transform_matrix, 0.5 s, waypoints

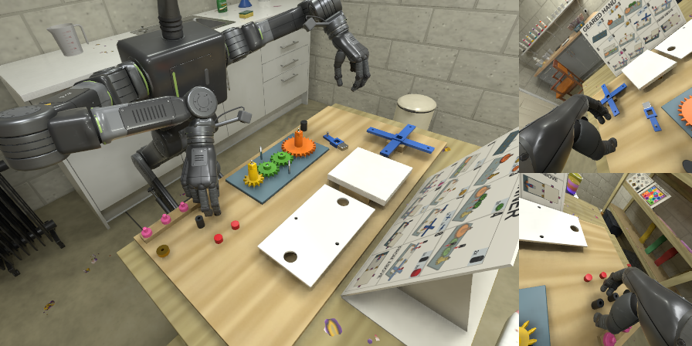R 455 -227 52, 0 0 -100, 70 -72 0, 40, tips 15 19 125, 24 74 125, 6 74 125, -10 40 66, -21 39 60. L 486 286 165, 0 0 -100, -100 0 0, 35, tips 16 -22 124, 24 -71 126, 6 -72 126, -10 -40 66, -21 -39 59. Base. Camera 879 -467 519, -57 52 -64, 72 69 -8
right matrix: 0.717 0.697 0.000 0.455 0.697 -0.717 -0.004 -0.227 -0.002 0.003 -1.000 0.052; gripper: 0.040; thumb: 0.015 0.019 0.125; index: 0.024 0.074 0.125; middle: 0.006 0.074 0.125; ring: -0.010 0.040 0.066; little: -0.021 0.039 0.060
left matrix: -0.003 -1.000 -0.001 0.486 -1.000 0.003 -0.005 0.286 0.005 0.001 -1.000 0.165; gripper: 0.035; thumb: 0.016 -0.022 0.124; index: 0.024 -0.071 0.126; middle: 0.006 -0.072 0.126; ring: -0.010 -0.040 0.066; little: -0.021 -0.039 0.059
base: 0.000 0.000 0.000

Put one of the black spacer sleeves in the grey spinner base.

right matrix: 0.718 0.696 0.001 0.455 0.696 -0.718 -0.005 -0.227 -0.002 0.004 -1.000 0.037; index: 0.024 0.075 0.125; ring: -0.010 0.040 0.065; little: -0.021 0.039 0.059
left thumb: 0.015 -0.022 0.124; ring: -0.010 -0.040 0.065
